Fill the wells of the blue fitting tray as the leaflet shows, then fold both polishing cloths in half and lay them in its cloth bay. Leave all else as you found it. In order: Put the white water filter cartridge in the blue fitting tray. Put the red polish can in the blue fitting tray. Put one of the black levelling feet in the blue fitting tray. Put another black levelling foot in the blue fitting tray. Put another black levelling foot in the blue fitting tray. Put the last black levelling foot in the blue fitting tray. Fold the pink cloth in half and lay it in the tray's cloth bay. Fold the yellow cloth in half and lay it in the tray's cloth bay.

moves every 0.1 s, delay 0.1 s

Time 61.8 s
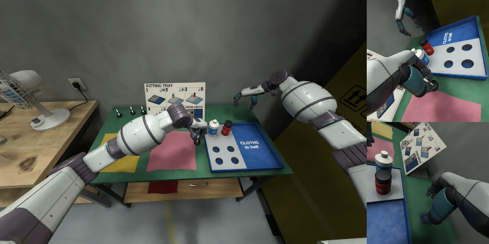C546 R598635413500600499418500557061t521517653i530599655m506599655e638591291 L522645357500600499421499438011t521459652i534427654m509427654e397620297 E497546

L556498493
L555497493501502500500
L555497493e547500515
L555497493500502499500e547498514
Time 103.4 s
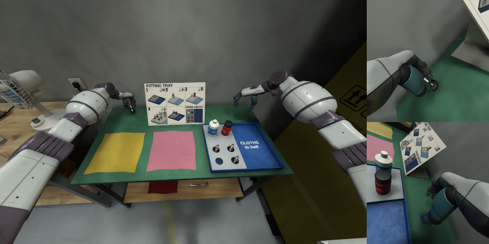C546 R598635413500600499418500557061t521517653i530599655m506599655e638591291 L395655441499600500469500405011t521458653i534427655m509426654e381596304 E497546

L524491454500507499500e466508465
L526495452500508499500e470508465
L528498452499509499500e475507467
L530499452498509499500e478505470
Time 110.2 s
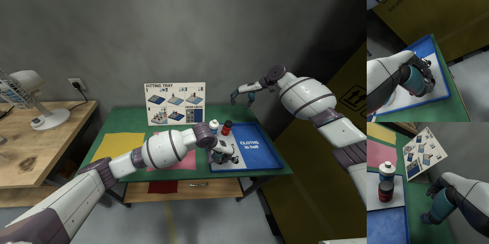C546 R588629410500600499415500553061t521517653i530599655m506599655e637590292 L548659330500600501402500479014t521460653i535425655m509425654e415628298 E497546

R445498487500491500500 L494464500500501501500t500507500i500492499m500492500
R445499487500491500500 L485460499t500510500i499490499m500490500
R445500488500492501500 L469472499500503500500t500511500i499489500m500489500
R445502487499492501500e483507513 L454489499499504500500t500511500i499489500m500489500
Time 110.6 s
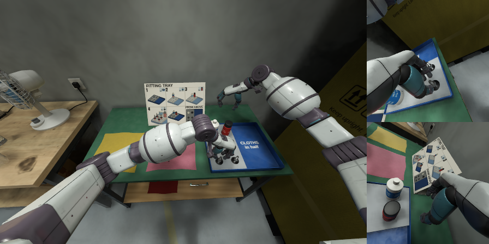C546 R565627405501600500409501542061t521517653i530599655m506599655e632592296 L545645330500600501402500480028t521466653i534418654m509418654e414623302 E497546

R444503487499492500500e482507514 L447501499499505500500t500511500i500489500m500489500
R445503488500491500500e479507514 L445505498499505500500t500510500i500490500m500490500e449487481
R446507487500491501500e477510514 L446507498499505501500
R447507488500492501500 L446506498499504501500
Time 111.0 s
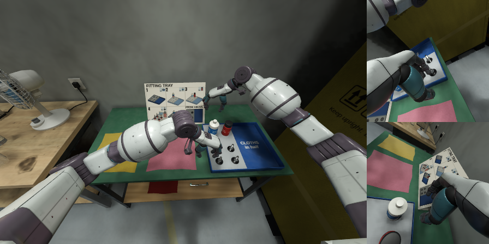C546 R542629400501600500405501531061t521517653i530599655m506599655e625596301 L525644329500600501401500487055t521479653i534405654m509404654e395619296 E497546

R447510487500492500500 L446508498499504500500
R446511488500492500500 L446507498499505500500
R446512488500492500500 L446506498499505501500
R446513488500492500500 L448507498499504501500
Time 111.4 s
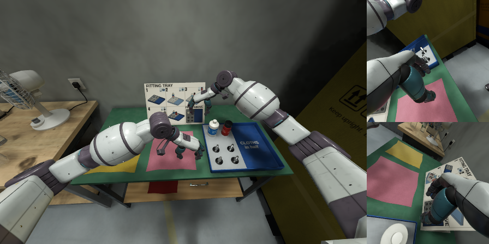C546 R520632394500600500402501519061t521517653i530599655m506599655e614600307 L503646329500600501400500493061t521483653i534402654m509402654e375613286 E497546

R447514488500492501500 L456511499499504500500
R448514488500492501500e469508513 L466515499499503500500
R450517488500492500500 L481517500500502501500
R453520489500493500500 L492516500
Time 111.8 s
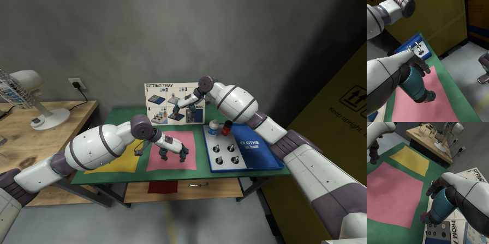C546 R497638389500600500400500508061t521517653i530599655m506599655e601605313 L484650328500600500400500499061t521483653i534402654m509401654e362608275 E497546

R465528492500495500500 L499510500
R480533496500497501500
R492529498 L501500500
R498522499
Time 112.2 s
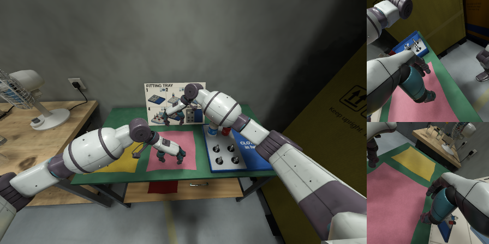C546 R482649386501600499400501500061t521517653i530599655m506599655e590609315 L482655328499600500400499500061t521483653i534402654m509401654e361608273 E497546

R500510500501500500500
R500504500
hold
hold
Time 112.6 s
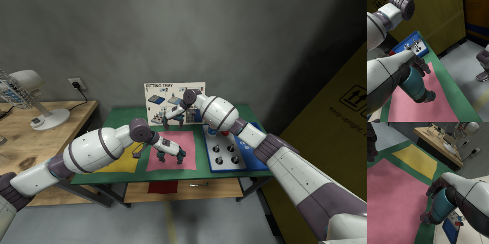C546 R481655386500600500400500499061t521517653i530599655m506599655e589612314 L482655328499600500400499500061t521483653i534402654m509401654e361608273 E497546

hold
Rt500497501i500504501m500502500
Rt500487501i501513502m501510501
Rt500479500i503524500m502521501
Rt500475498i503524498m503526500
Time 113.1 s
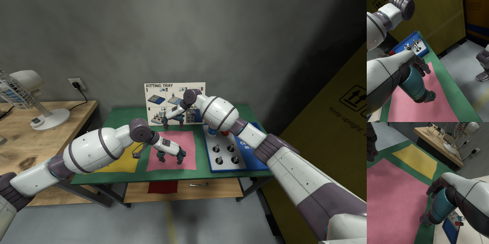C546 R482655386500600500400500499077t521510654i530608656m506605655e589612314 L482655328499600500400499500061t521483653i534402654m509401654e361608273 E497546

Rt500481498i503514498m502521499
Rt500489498i501507499
Ri501503499
hold
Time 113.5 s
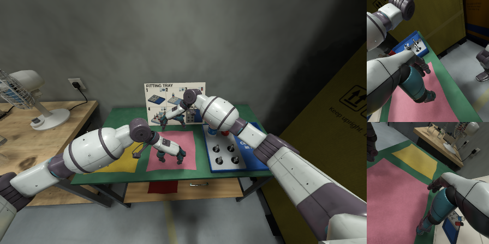C546 R482655386500600500400500499119t521487652i534629654m509629655e589612314 L482655328499600500400499500061t521483653i534402654m509401654e361608273 E497546

hold
R498504500500499500500t500507502i500499500m500498500 L500504501500499499500
R496509501500498501500t500510502i500497500m500495500 L500508501500498499500
R495515502500498501500t500513501i500495499m500491500 L499513502500498499500
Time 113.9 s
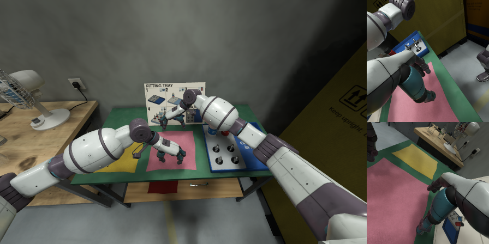C546 R481656386500600500400500498116t521490653i533623656m509629655e589612314 L482656328500600500400500499061t521483653i534402654m509401654e361608273 E497546

R495517502500497501500t500511500i500495498m500490500 L499514502500498499500
R496518502t500509499m500489500 L499515502500498499500
R498517501t500509500i501496499m500489500 L499515501500498499500
R500515501t500509500i501493500m500489500 L500514500
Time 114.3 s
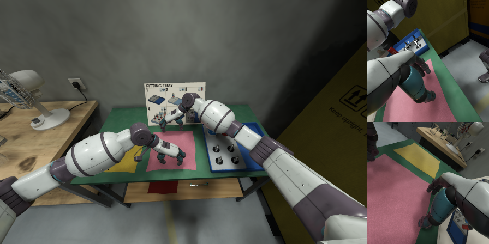C546 R479663386499600500400499495091t521504653i533616655m509616655e585614313 L482662329501600500400501496061t521483653i534402654m509401654e361610270 E497546

R500513500t500511500i500491500m500489500 L500511500
R500510500t500509500i500489500m500489500 L500508500
R500508500t500502500i500489500m500495500 L500506500
R500505500t500502500i500495500m500495500
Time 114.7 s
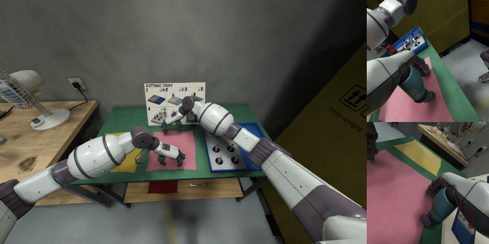C546 R479668387499600500400499495067t521516653i534604655m509602655e584616312 L482666329502600500400502495061t521483653i534402654m509401654e361612269 E497546

Rt500498500i499500500m500499500 L500501500
Rt500506500i500498500m500496499
Rt500499500i500498500m500499500
Rt500502500i500499500m500499500
Ri500499500
